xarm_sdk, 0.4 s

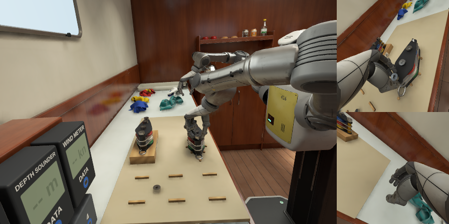R 501 -423 975, 0 0 -100, 100 0 0, 35, tips 14 25 134, 26 76 135, 7 76 135, -11 44 71. L 500 98 921, -1 0 -100, -78 62 1, 22, tips 15 -30 134, 25 -68 135, 6 -68 135, -11 -47 60. Base. Camera 592 818 1269, 3 -95 -32, -100 -1 -6
right.set_servo_cartesian([501.2, -423.1, 975.3, -179.9, 0.1, 90.1])
right.set_gripper_position(286)
right.move_thumb(14.3, 24.9, 134.5)
right.move_index(25.7, 76.2, 135.2)
right.move_middle(6.7, 75.9, 135.4)
right.move_ring(-10.9, 43.7, 71.3)
left.set_servo_cartesian([500.4, 98.3, 921.0, 179.7, -0.5, -128.3])
left.set_gripper_position(183)
left.move_thumb(15.1, -29.6, 134.2)
left.move_index(25.0, -68.3, 135.3)
left.move_middle(6.5, -67.8, 135.4)
left.move_ring(-10.7, -47.0, 60.3)
base.move(0.0, 0.0, 0.0)

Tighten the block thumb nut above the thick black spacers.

right.set_servo_cartesian([501.1, -424.1, 974.8, -180.0, 0.0, 90.1])
right.set_gripper_position(285)
right.move_thumb(14.3, 24.7, 134.4)
right.move_index(25.7, 76.7, 135.4)
right.move_middle(6.8, 75.8, 135.8)
right.move_ring(-10.9, 43.7, 71.0)
left.set_servo_cartesian([500.7, 97.5, 923.0, 179.9, -0.1, -81.3])
left.set_gripper_position(255)
left.move_thumb(14.8, -26.8, 134.2)
left.move_index(25.2, -74.4, 135.3)
left.move_middle(6.5, -74.0, 135.3)
left.move_ring(-10.7, -43.5, 70.2)
base.move(0.0, 0.2, 0.0)
